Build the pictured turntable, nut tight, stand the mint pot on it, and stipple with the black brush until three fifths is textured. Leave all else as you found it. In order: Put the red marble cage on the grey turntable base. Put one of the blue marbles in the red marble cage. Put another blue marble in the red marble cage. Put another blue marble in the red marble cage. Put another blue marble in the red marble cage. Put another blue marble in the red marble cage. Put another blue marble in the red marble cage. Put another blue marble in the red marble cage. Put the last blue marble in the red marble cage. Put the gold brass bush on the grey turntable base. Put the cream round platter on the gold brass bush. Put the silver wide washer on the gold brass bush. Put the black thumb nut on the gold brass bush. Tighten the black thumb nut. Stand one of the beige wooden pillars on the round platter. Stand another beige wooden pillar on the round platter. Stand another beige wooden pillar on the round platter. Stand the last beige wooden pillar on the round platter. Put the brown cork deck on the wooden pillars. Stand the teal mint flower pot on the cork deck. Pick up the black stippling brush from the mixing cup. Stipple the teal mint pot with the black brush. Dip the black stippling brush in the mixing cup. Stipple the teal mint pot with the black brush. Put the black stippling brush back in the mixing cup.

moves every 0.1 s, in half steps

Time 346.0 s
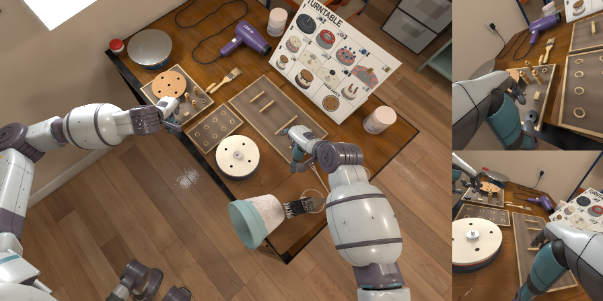C570 R549708329483598496479500598085t521486652i521630653m509554593e570644194 L442725369500600500486500401024t524473633i525411635m508446593e324687329

L502508498
L502512498
L502514500
L502516500
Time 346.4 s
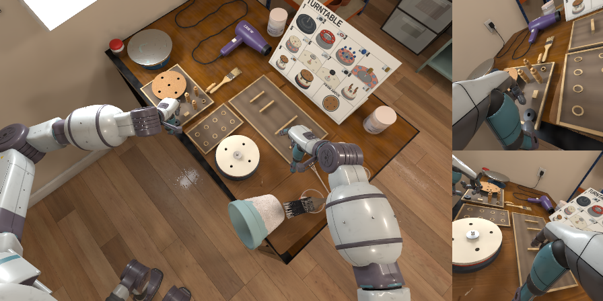C570 R549708329483598496479500598085t521486652i521630653m509554593e570644194 L442727369500600500486500401024t524473633i525411635m508446593e324689328

L502516500e500500500
L502516498
L500512500
L500508500
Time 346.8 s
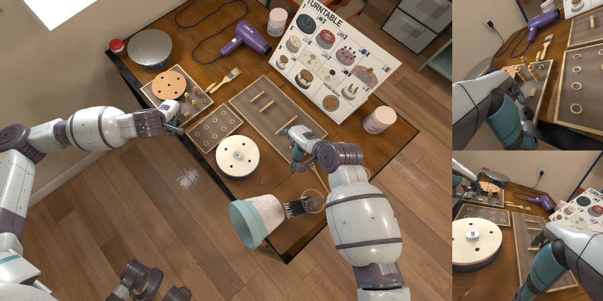C570 R549708329483598496479500598085t521486652i521630653m509554593e570644194 L442730369500600500486500401024t524473633i525411635m508446593e324689328

L500506500
hold
hold
hold
Lt500496500i500504500
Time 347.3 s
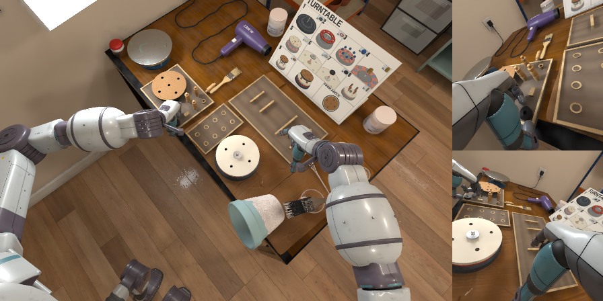C570 R549708329483598496479500598085t521486652i521630653m509554593e570644194 L442731369500600500486500401024t524473633i525411635m508446593e324689328

Lt500495500i500505500
Li501505500
Lt500497500i501505500
Li501505500
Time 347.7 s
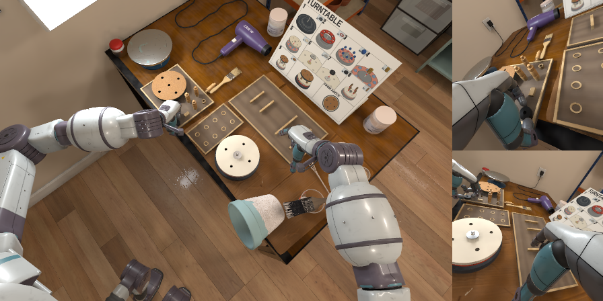C570 R549708329483598496479500598085t521486652i521630653m509554593e570644194 L442731369500600500486500401016t524468633i526416635m508446593e324689328

Lt500498500i500505500
Lt500498500i500505500
Lt500501500i500501500
Lt500499499i500502499m500500499
Lt500497498i500503498m500500496
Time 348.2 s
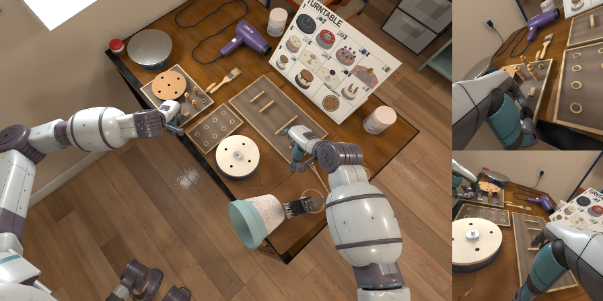C570 R549708329483598496479500598085t521486652i521630653m509554593e570644194 L442731369500600500486500401014t524468633i526421635m508446592e324689328

Lt500495498i501505498
Lm500500496
Lt500495499i501506498m500500496
Li501506498m500500496
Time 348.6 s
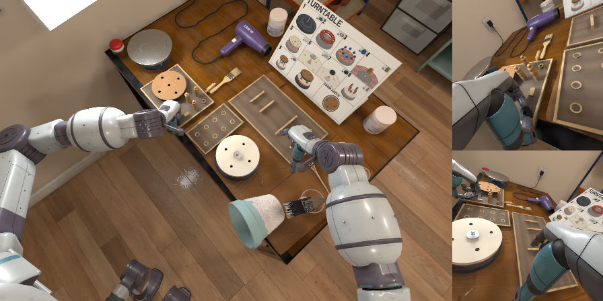C570 R549708329483598496479500598085t521486652i521630653m509554593e570644194 L442731369500600500486500401011t524466633i526421635m508446588e324689328

Lm500500496
Lm500500496
hold
Lm500500496
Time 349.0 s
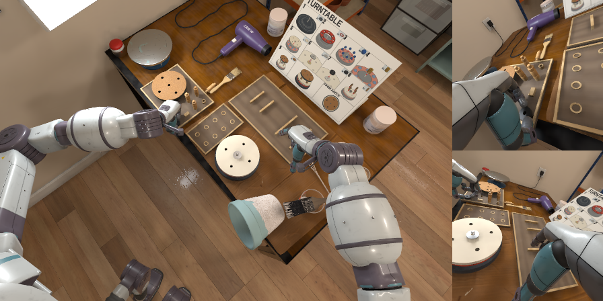C570 R549708329483598496479500598085t521486652i521630653m509554593e570644194 L442731369500600500486500401011t524465633i526421635m509446582e324689328

R502500500 L500498500
R504500500 L500496500
R506498498 L500492500m500498498
R508498498 L500490500
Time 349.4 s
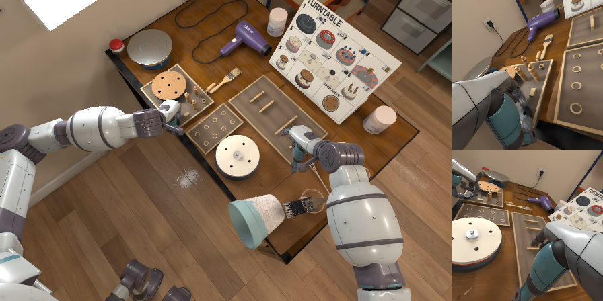C570 R550707329483598496479500598085t521486652i521630653m509554593e570644194 L442730369500600500486500401012t524465633i526421635m508445579e324689328

R512496498 L500486498
R514496498 L500484498
R516494498 L500480500
R516492498 L500478502
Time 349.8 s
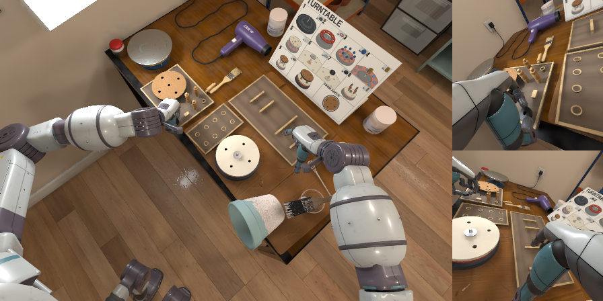C570 R553707329483598496479500598085t521486652i521630653m509554593e571644193 L442726368500600500486500401012t524465633i526421635m508444578e324688329

R518492498 L500478502
R518494498 L500480500
R518496498e500496498 L502480498
R516498498 L506476494
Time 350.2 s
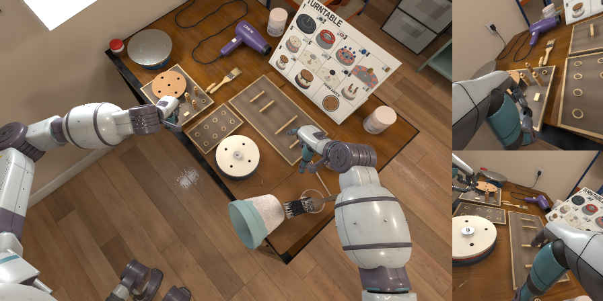C570 R556705328483598496479500598085t521486652i521630653m509554593e571644193 L442723368500600500486500401012t524465633i526421635m508444578e324687329

R514496498 L510468492
R514496498 L514460488
R512496498 L520448484e524480517
R510498500 L528440479500498500500
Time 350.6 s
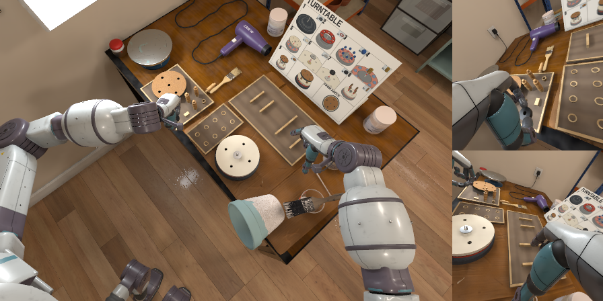C570 R559705328483598496479500598085t521486652i521630653m509554593e571644192 L446713365500600500486500401012t524465633i526421635m508444578e328684331

R506498500 L537442471500492502500
R504496502 L549452465500484502500
L559470461500478502500e591490522
L567486460500472500500e593472524
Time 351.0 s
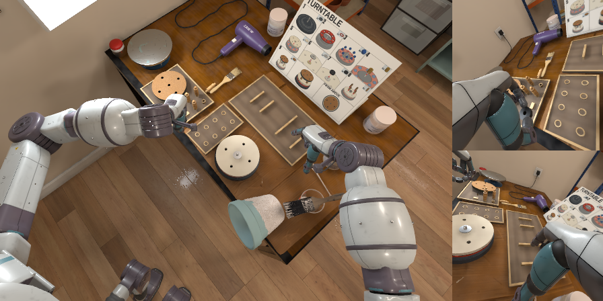C570 R559704328483598496479500598085t521486652i521630653m509554593e571645193 L454705359500600500495500400012t524465633i526421635m508444578e341682335

L571496458500470500500e595452524
L571498456500470502500e599448522
L571498456500470502500e600442518
L571500458500470502500e598420516
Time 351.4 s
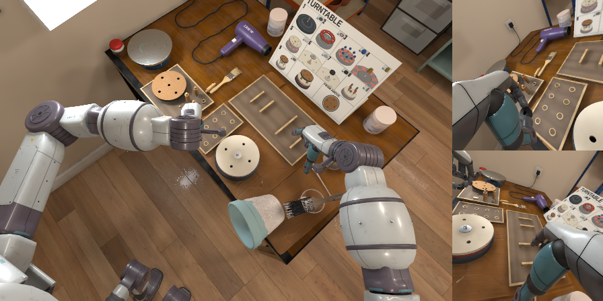C570 R559704328483598496479500598085t521486652i521630653m509554593e571645193 L470705350500600500519500402012t524465633i526421635m508444578e361673340

L569496458500470500500e596400512
Re500494498 L567494458500470500500e596396504
L565492458498468500500e598408494
L565492458498468500500e600418486
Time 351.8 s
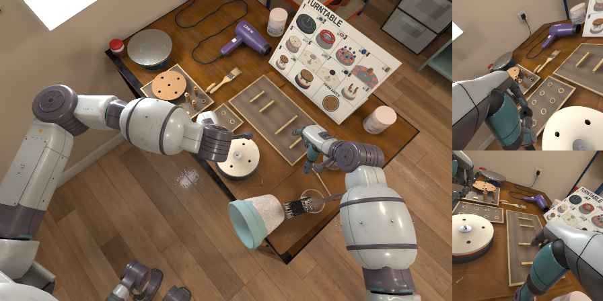C570 R559704328483598496479500598085t521486652i521630653m509554593e571644193 L483704341500600500540500408012t524465633i526421635m508444578e380653340

L567496458500470500500e600430480
L569498458500470500500e599440474
L569494460500470500500e599446468
L565494460498472500500e593452466
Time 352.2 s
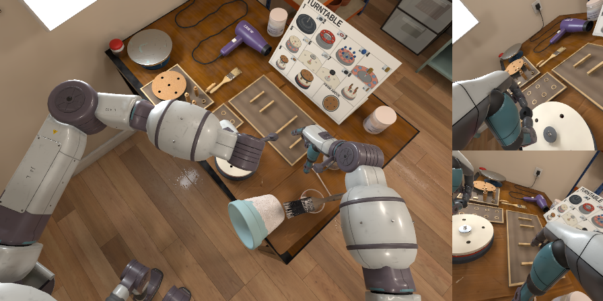C570 R559704328483598496479500598085t521486652i521630653m509554593e571643193 L497703333500600500559500419012t524465633i526421635m508444578e400640335

L553510467498478500500e577464468
L537526475500484500500e553474475
L520536488500490500500e534476481
L506542494e520478488
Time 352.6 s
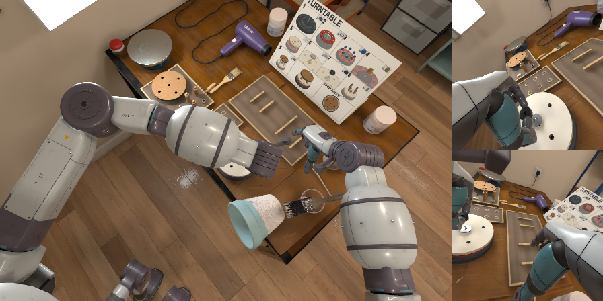C570 R559704328483598496479500598085t521486652i521630653m509554593e571644193 L504709329499600500567500426012t524465633i526421635m508444578e413634330

L500532500e506480494
L500520500e504486496
hold
hold
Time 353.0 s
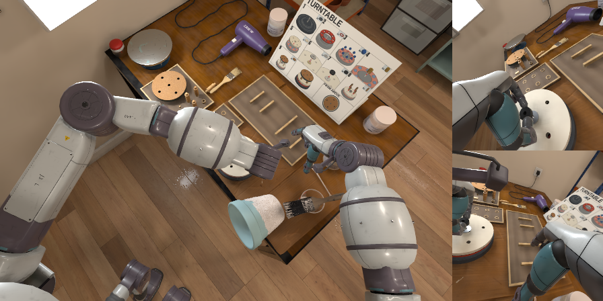C570 R559704328483598496479500598085t521486652i521630653m509554593e571644193 L504712329500600500567500426012t524465633i526421635m508444578e414631329

hold
hold
L500502502e500488498
L502504502e504478494
L502504504e508478492
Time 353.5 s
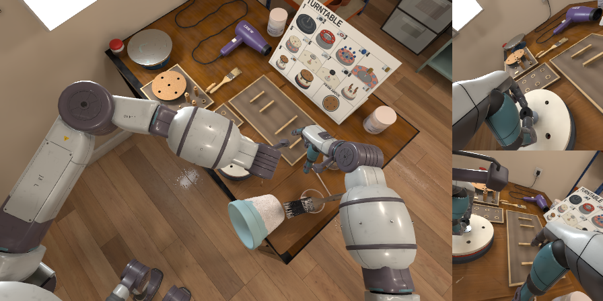C570 R559705328483598496479500598085t521486652i521630653m509554593e571644193 L504713329500600500567500425012t524465633i526421635m508444578e415630328

L502502504e506480494
Re500500500
hold
hold
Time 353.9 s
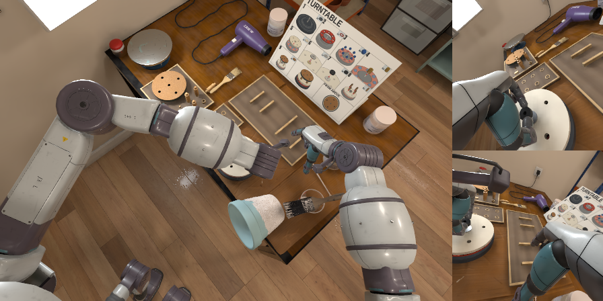C570 R559705328483598496479501598085t521486652i521630653m509554593e571644192 L504714329500600500567500425012t524465633i526421635m508444578e415626327

hold
hold
L502502500
L500504500
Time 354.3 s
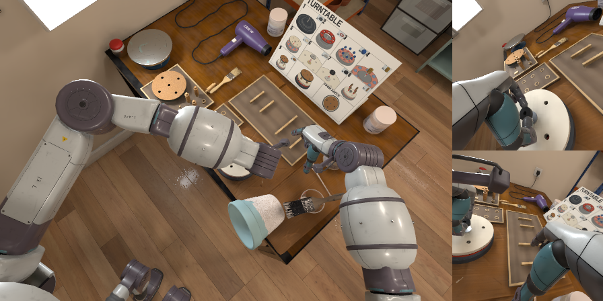C570 R559704328483599496479500598085t521486652i521630653m509554593e571644193 L504713329500600500567500426012t524465633i526421635m508444578e416627327

L500504498
L500504498
L500502498
hold
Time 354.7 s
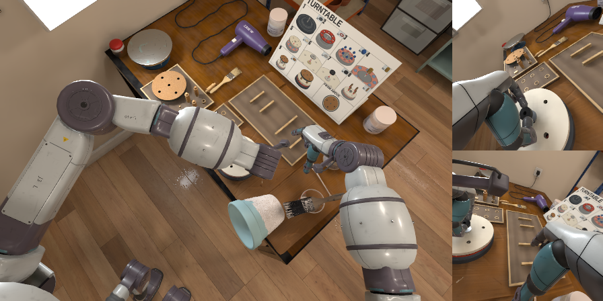C570 R559704328483599496479500598085t521486652i521630653m509554593e571644193 L504714329500600500567500426012t524465633i526421635m508444578e416627327

hold
L500500500
L500502500
L500504500
hold
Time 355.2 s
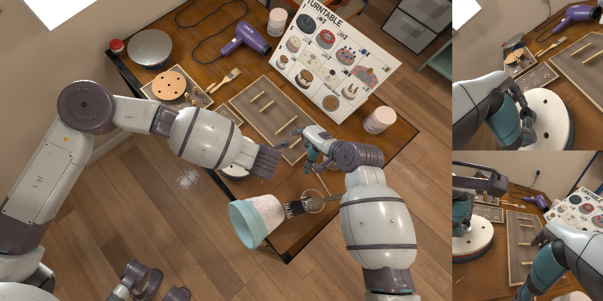C570 R559704328483599496479500598085t521486652i521630653m509554593e571644193 L504715329500600500567500426012t524465633i526421635m508444578e416627327

L500502500
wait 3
L500502500
L500504500
L500506500
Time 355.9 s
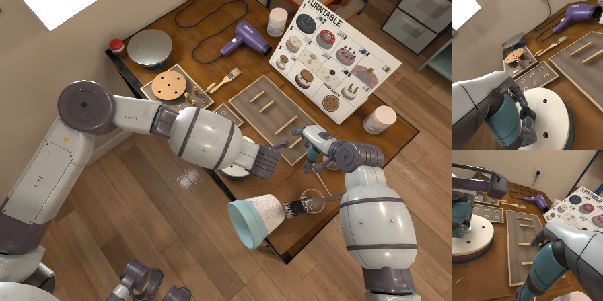C570 R559704328483599496479500598085t521486652i521630653m509554593e571644193 L504715329500600500567500425012t524465633i526421635m508444578e416628327

hold
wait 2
L500500500
L500502500
L500504500
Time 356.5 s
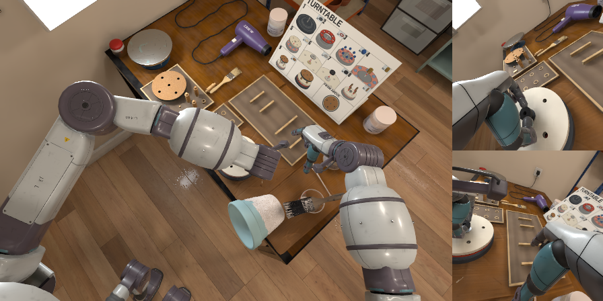C570 R559704328483599496479500598085t521486652i521630653m509554593e571644193 L504716329500600500567500425012t524465633i526421635m508444578e416628327

L500504500
hold
L500504500
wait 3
L500504500500506500500t501493497i501509496
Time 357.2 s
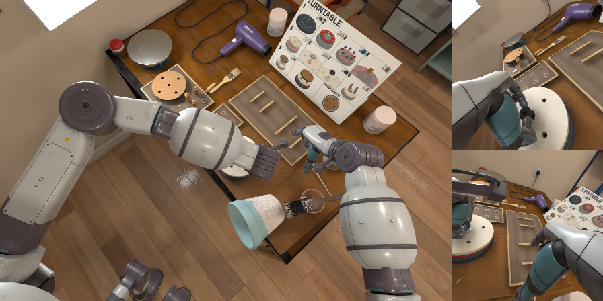C570 R559704328483599496479500598085t521486652i521630653m509554593e571644193 L504716329500600500567500425012t524465633i526421635m508444578e416629327

L500504500500512500500t501492497i501510496
L500502500500520500500i502510496
L500502500500526500500t501491497
L500502500500532500500
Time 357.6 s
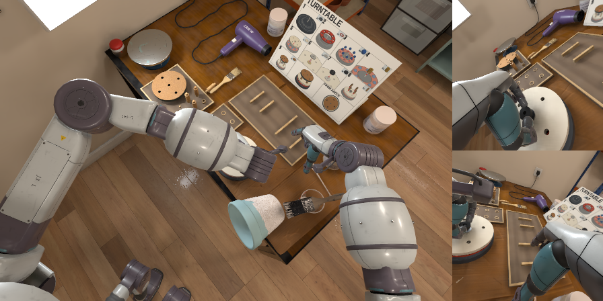C570 R559704328483598496479500598085t521486652i521630653m509554593e571644193 L504716329500600500555500416012t525465633i526421635m508444578e414628328

L498502500502536500500e478484507
L500504500502538500500
L500504500500540500500
L500502502500540500500
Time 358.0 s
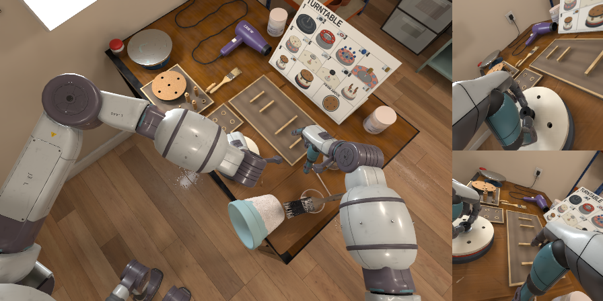C570 R559704328483598496479500598085t521486652i521630653m509554593e571643193 L504716329499600500531500405012t525465633i526421635m508444578e409625330

L500502502500540500500e466488511
L500504502500540498500
L500504502500540498500
L500504502500540500500e462490511
